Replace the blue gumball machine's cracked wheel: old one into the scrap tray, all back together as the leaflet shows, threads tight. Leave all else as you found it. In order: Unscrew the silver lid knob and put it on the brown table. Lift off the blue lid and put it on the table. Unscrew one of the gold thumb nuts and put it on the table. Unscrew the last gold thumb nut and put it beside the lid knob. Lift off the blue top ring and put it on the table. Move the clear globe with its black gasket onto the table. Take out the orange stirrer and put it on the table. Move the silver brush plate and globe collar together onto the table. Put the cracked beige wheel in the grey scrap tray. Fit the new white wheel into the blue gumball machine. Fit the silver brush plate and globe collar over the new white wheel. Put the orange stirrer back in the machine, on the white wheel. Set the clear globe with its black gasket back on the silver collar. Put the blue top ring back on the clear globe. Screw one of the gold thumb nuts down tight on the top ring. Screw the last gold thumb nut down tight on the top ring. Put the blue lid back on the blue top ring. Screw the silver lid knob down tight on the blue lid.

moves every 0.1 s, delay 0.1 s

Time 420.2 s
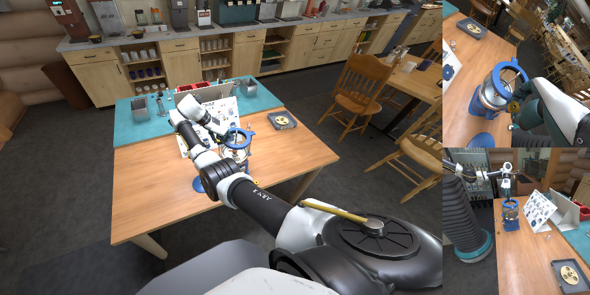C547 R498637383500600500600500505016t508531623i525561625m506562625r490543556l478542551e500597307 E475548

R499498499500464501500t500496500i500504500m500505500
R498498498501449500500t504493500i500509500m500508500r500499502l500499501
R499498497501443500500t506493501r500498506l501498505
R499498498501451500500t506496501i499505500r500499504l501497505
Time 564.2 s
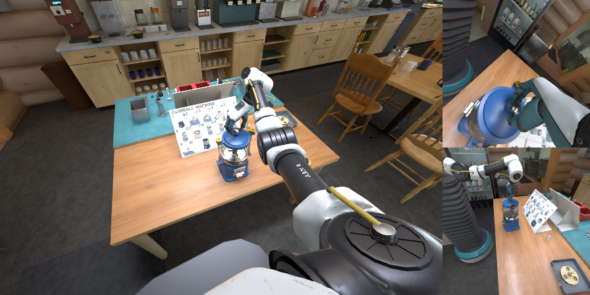C548 R518630391500600500408501460030t515524624i523569625m506570625r490540565l478539559e538585325 E475548

R500497497500502500500t500504500m500496500
R500498497500504499500t500499500i500499500m500501500
R500498498500516499500t501517495i499492497m500493497r500500499l501500499
R500498499500528500500t504533487i498484494m499486494r500500497l501500497
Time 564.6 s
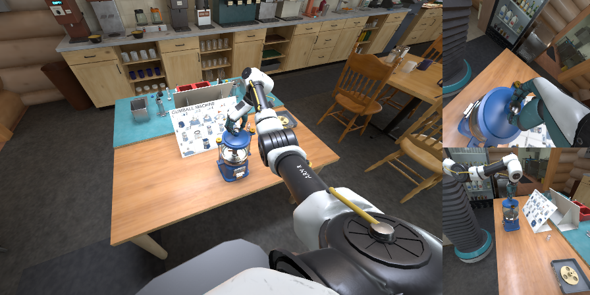C548 R519629391501600500406501465028t515526624i524568626m506569625r490540565l478539559e539586325 E475548

R500498498501537501500t505537484i498481493m499483493
R499498498501544500500t505532487i498483495m499486495r500500497
R498498497501552500500t504524491i498485496m500489496r500500497l500500498
R498498498500557500500t505523492l500500498
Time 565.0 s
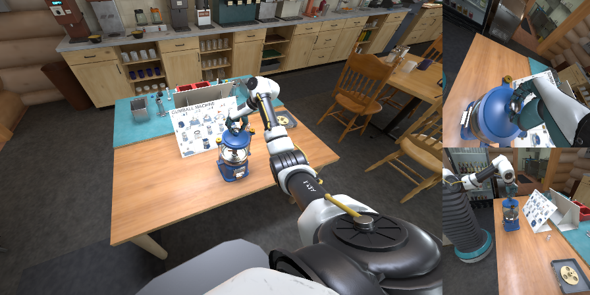C548 R518630391502600500401502516022t514530623i525567625m506566624r491540562l479539557e549599316 E475548

R498498498500558501500t505523492i497487496r500500497l500500498
R498498498500559500500t505521493m500491497r500500497l500501498
R498498498501559500500t504518494i498489497m500493497l500501498
R498499499501559500500t504515495i498490497m500494498r499501498l500501498
